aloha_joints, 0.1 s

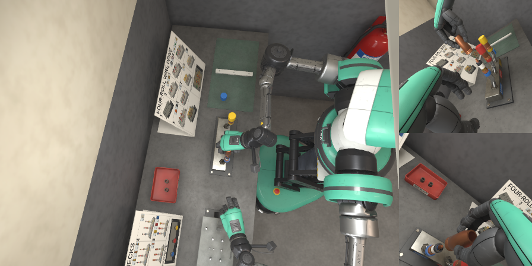R joints 98 10 -80 100 57 -98 84, 460 94 263, 1 -1 -100, 100 0 1, 18, tips 15 29 124, 24 61 125, 6 62 125, -11 43 56, -22 42 51. L joints -50 85 51 106 145 -60 -76, 419 305 208, 15 -38 -91, -31 86 -41, 40, tips 15 -19 124, 24 -74 126, 6 -74 125, -10 -40 66, -22 -39 60. Torso joints 280. Base. Camera 493 336 1281, 8 -28 -96, -99 -13 -5
[-0.868, 1.491, 0.894, 1.846, 2.526, -1.054, -1.330, 0.42, 0.015, -0.019, 0.124, 0.024, -0.074, 0.126, 0.006, -0.074, 0.125, -0.010, -0.040, 0.066, -0.022, -0.039, 0.060, 1.718, 0.176, -1.399, 1.740, 1.001, -1.716, 1.471, 0.18, 0.015, 0.029, 0.124, 0.024, 0.061, 0.125, 0.006, 0.062, 0.125, -0.011, 0.043, 0.056, -0.022, 0.042, 0.051, 0.280, 0.000, 0.000, 0.000]

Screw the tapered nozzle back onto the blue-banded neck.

[-0.867, 1.490, 0.895, 1.848, 2.525, -1.055, -1.328, 0.42, 0.015, -0.019, 0.124, 0.024, -0.074, 0.126, 0.006, -0.075, 0.125, -0.010, -0.040, 0.066, -0.021, -0.039, 0.060, 1.692, 0.166, -1.421, 1.737, 0.970, -1.694, 1.488, 0.03, 0.018, 0.055, 0.115, 0.022, 0.048, 0.120, 0.006, 0.050, 0.120, -0.011, 0.044, 0.055, -0.021, 0.041, 0.051, 0.280, 0.000, 0.000, 0.000]
